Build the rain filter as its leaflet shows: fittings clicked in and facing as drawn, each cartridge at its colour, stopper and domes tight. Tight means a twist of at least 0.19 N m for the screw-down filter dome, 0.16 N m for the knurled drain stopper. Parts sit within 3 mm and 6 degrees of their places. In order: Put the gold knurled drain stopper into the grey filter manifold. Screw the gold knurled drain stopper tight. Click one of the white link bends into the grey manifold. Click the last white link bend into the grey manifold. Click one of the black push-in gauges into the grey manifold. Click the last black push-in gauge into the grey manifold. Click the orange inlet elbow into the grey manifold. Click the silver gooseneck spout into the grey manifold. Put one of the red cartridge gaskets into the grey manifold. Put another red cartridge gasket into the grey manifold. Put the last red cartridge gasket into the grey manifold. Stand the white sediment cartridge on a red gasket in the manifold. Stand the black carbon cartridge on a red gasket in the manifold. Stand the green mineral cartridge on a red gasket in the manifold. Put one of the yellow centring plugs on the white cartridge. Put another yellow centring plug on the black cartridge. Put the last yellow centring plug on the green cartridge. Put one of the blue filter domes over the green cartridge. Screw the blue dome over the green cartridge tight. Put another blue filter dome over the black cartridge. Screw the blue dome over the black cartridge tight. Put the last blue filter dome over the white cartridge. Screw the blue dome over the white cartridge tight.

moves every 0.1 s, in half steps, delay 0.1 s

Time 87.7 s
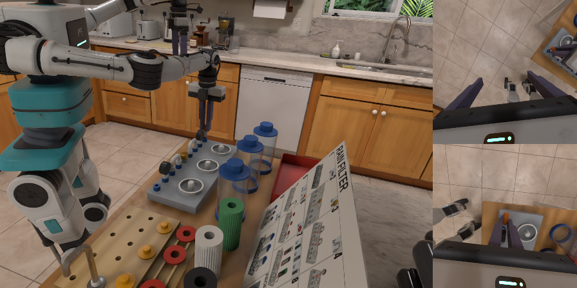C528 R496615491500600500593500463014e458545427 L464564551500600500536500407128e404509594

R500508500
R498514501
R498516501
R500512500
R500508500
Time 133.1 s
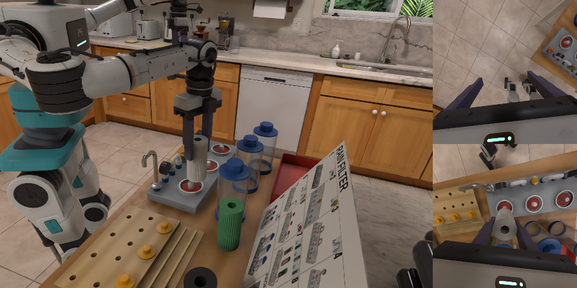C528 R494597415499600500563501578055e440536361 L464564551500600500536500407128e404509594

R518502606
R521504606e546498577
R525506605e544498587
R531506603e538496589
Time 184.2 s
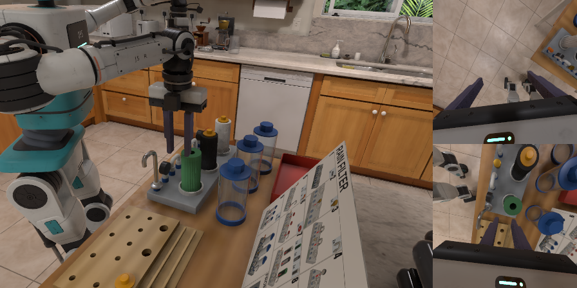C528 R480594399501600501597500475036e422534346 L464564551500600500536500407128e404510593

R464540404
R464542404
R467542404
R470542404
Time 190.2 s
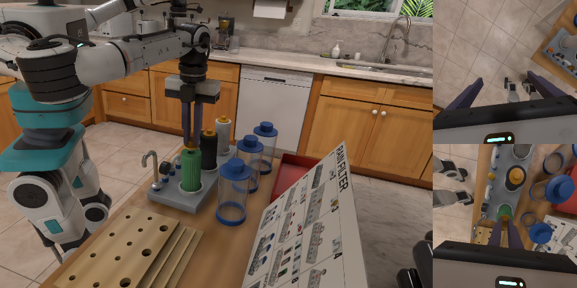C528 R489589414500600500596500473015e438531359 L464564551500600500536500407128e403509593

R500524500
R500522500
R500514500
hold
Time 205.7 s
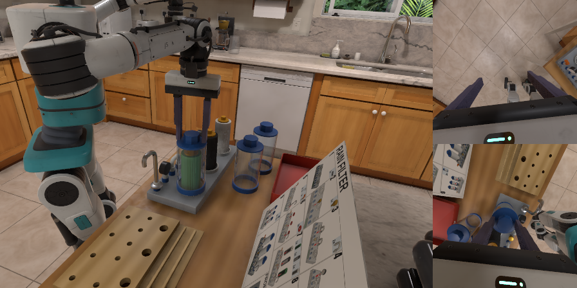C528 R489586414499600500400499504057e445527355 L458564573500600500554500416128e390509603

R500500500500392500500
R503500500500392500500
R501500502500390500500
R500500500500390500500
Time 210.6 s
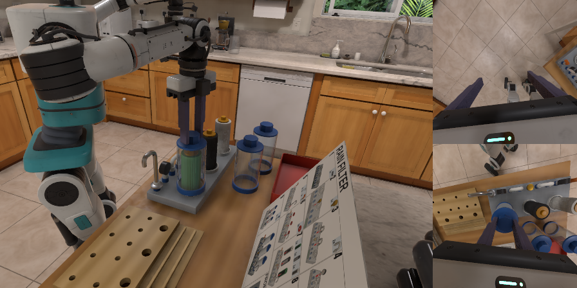C528 R489586414500600501570499571043e444528354 L458564573500600500554500416128e390509603

R500502500497608503500
R500502500497608503500
R500502500498610504500e503490503
R500502500498610504500
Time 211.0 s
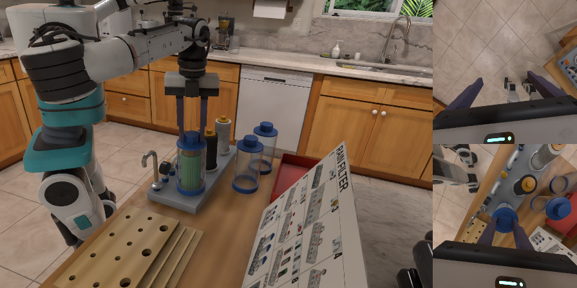C528 R489586414501600500600499497043e444529354 L458564573500600500554500416128e390509603

R500502500500608503500
R500502500500608503500
R500502500500610503500
R500502500500610503500
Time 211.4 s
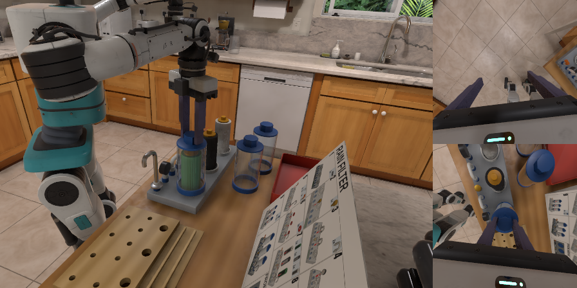C528 R489586414500600500565499424043e444528354 L458564573500600500554500416128e390509603

R500502500500608503500
R500502500501608502500e500494503
R500502500501610502500
R500502500501610502500
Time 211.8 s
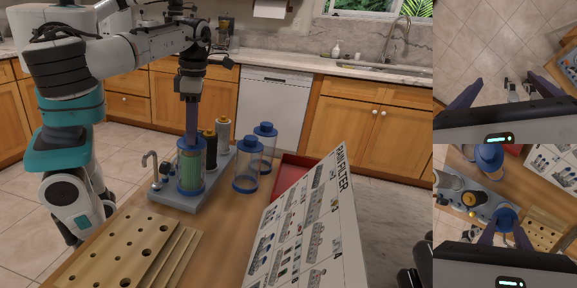C528 R489586414500600499489499401043e445528355 L458564574500600500554500416128e390509603

R500502500500608500500
R500502500500608500500
R500502500500610500500
R500502500500610500500
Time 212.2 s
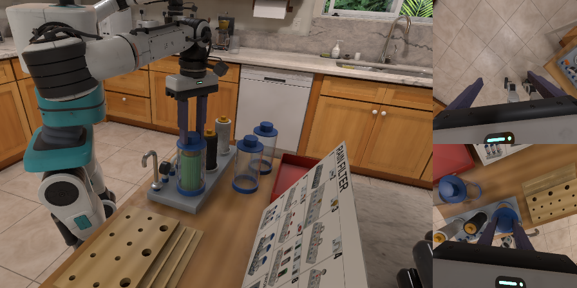C528 R489587414499600500414499450043e445528355 L458564574500600500554500416128e390509603

R500502500500608500500e498496501
R500502500498608501500
R500502500498602501500
R500502500498564501500
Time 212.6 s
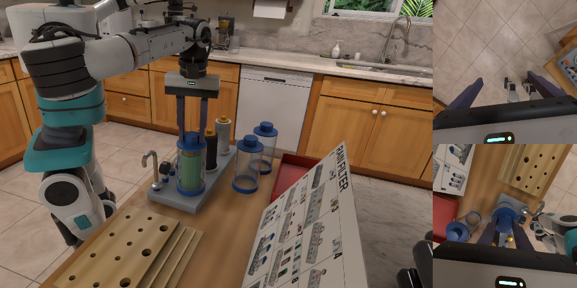C528 R489587414499600500402499518043e444528355 L458564573500600500554500416128e390509603

hold
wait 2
R500502500498500501515
hold
hold
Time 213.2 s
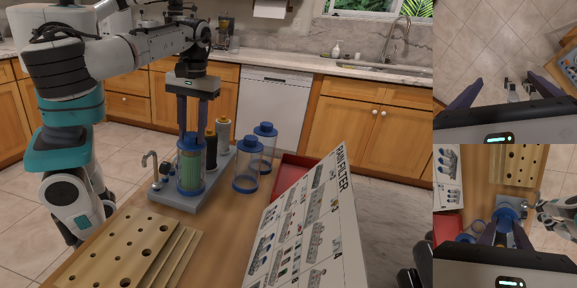C528 R489587414499600500407499536043e444528355 L458564573500600500554500416128e390509603

hold
R500500500500500500500
hold
hold
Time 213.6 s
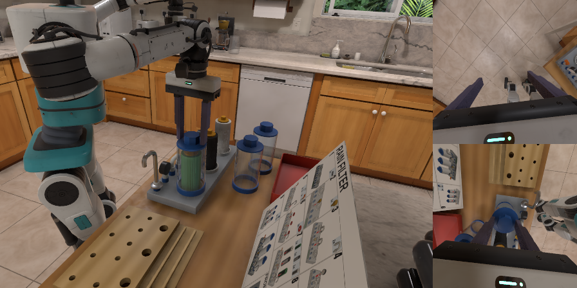C528 R489587414499600500407499536058e445528355 L458564574500600500554500416128e390509603

hold
R501500502500454500500
R501500502500408500500
R500500500500392500500
R500500500500392500500
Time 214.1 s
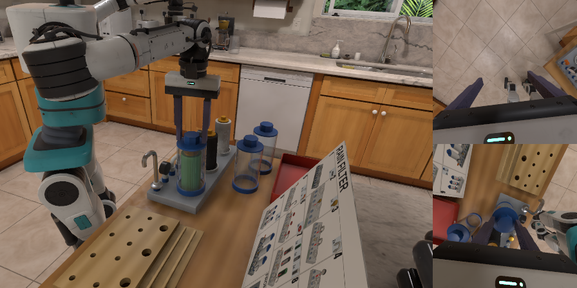C528 R489587414499600500400499503058e445528355 L458564574500600500554500416128e390509603

R500500500501392502500e497492500
R500500500501390502500
R500498500502390499500
R499500498500392500500
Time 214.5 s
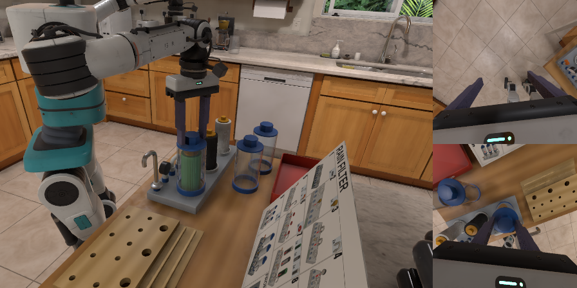C528 R489587414499600500430499429058e445527355 L458564573500600500554500416128e390509603

R500500500500392500500
R500500500500390500500
R500500500500390500500
R500500500500392500500
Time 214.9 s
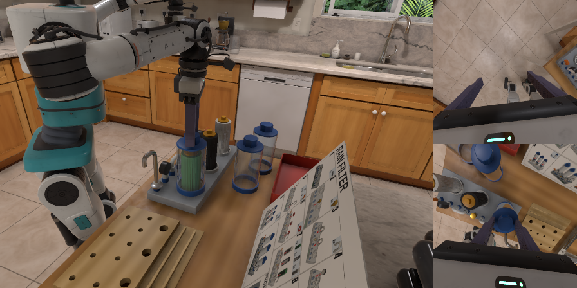C528 R489587414499600500505500400058e445528355 L458564574500600500554500416128e390509603

R500500500501392502500
R500500500501392502500e497494500
R500500500502390499500
R500498500502390499500
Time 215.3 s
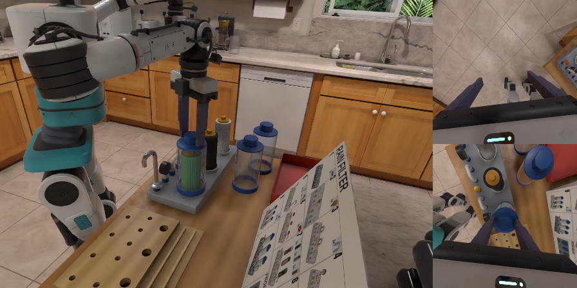C528 R489587414499600500576501435058e445528355 L458564574500600500554500416128e390509603

R499502498500392500500
R502500499500392500500
R500500500500390500500
R500500500502390499500
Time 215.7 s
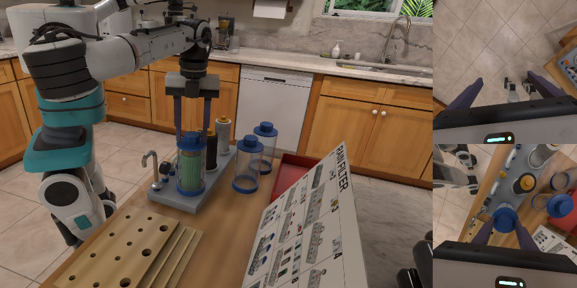C528 R489587414499600500599501512058e445528355 L458564573500600500554500416128e390509603

R500500500502392499500e497498500
R500500500500392500500
R501500502500390500500
R500500500501390502500
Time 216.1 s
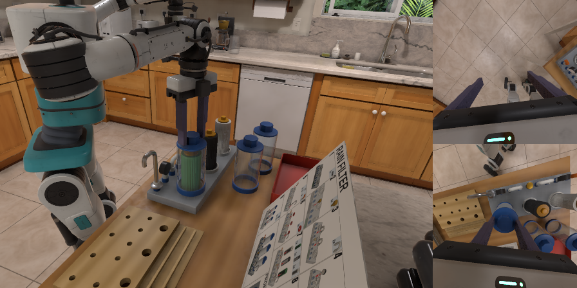C528 R489587414499600500558501581058e445528355 L458564573500600500554500416128e390509603

R500500500503392500500
R500500500502392499500
R500500500502392499500e497496500
R500500500500398500500
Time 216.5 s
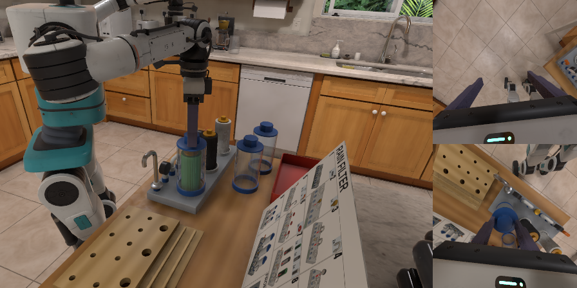C528 R489587414499600500480500598058e445529355 L458564573500600500554500416128e390509603

R500498500500436500500
hold
hold
R500500500500500500500
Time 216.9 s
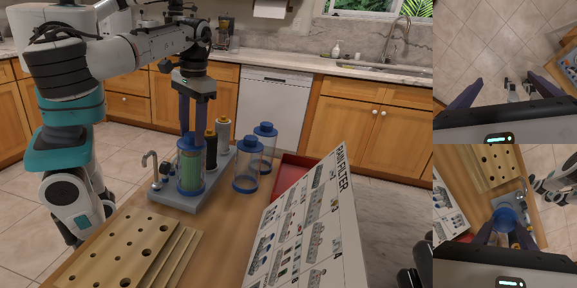C528 R489586414499600500436500577058e445528355 L458564574500600500554500416128e390509603

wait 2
R500500500500500500460
R500500500500500500460
R500500500500500500460
hold
R500500500500500500460
R500500500500500500490
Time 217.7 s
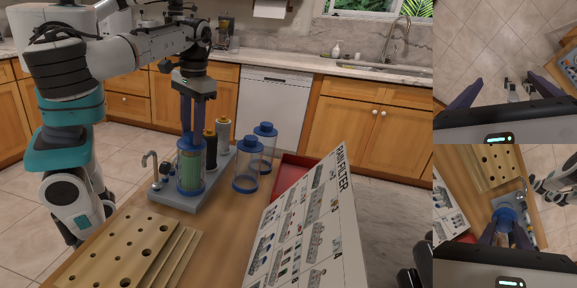C528 R489586414499600500436500577043e445528355 L458564573500600500554500416128e390509603

R500500500500500500490
R500500500500500500490
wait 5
R500500500500546500500
R500502500500592500500
R500502500500608500500
R500502500500610500500
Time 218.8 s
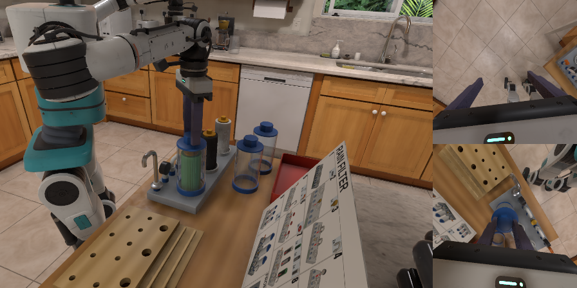C528 R489587414499600500465500594042e445528355 L458564573500600500554500416128e390509603

R500502500498610501500
R500502500498608501500e500494503
R500502500498608501500
R500502500498610501500
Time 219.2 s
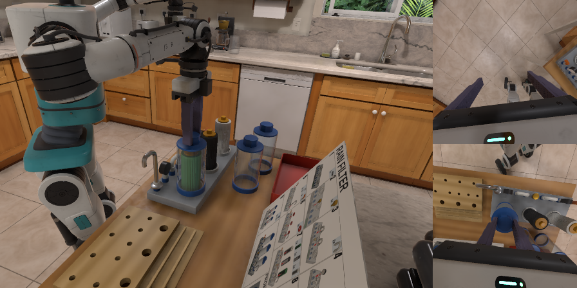C528 R489587414500600501545500589042e444528354 L458564573500600500554500416128e390509603

R500502500498610501500
R500502500498608501500
R500502500498608501500
R500502500498610501500e501488504
